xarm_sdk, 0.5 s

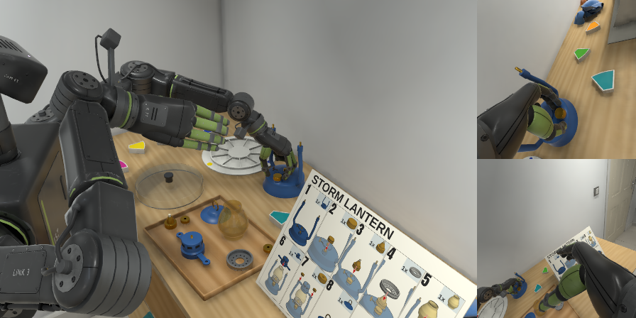R 378 -6 452, 34 73 -60, 91 -41 2, 96, tips 15 -12 123, 21 106 124, 4 106 125, -13 107 122, -28 104 102. L 587 385 68, 0 0 -100, -96 28 0, 34, tips 15 -22 124, 23 -72 126, 6 -71 125, -10 -40 66, -22 -39 60. Base. Camera 414 -817 870, 5 85 -53, 100 -7 -2
right.set_servo_cartesian([378.1, -6.2, 451.8, 178.4, -53.2, 67.1])
right.set_gripper_position(850)
right.move_thumb(14.9, -12.0, 123.1)
right.move_index(21.1, 105.6, 124.2)
right.move_middle(3.9, 106.2, 125.3)
right.move_ring(-12.6, 106.7, 121.6)
right.move_little(-28.2, 104.4, 102.2)
left.set_servo_cartesian([587.1, 385.4, 67.7, 179.9, -0.2, -106.2])
left.set_gripper_position(303)
left.move_thumb(15.4, -22.3, 124.2)
left.move_index(23.3, -71.6, 125.6)
left.move_middle(6.1, -71.5, 125.4)
left.move_ring(-10.1, -40.3, 65.7)
left.move_little(-21.7, -39.4, 59.6)
base.move(0.0, 0.0, 0.0)

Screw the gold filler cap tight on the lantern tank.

right.set_servo_cartesian([378.0, -6.2, 452.0, 178.5, -53.3, 67.0])
left.set_servo_cartesian([586.6, 385.0, 63.6, 180.0, -0.1, -106.5])
left.set_gripper_position(216)
left.move_thumb(15.4, -27.3, 124.2)
left.move_index(23.3, -65.6, 125.6)
left.move_middle(6.0, -66.5, 125.4)
left.move_ring(-10.5, -40.3, 64.9)
left.move_little(-21.2, -39.3, 58.9)
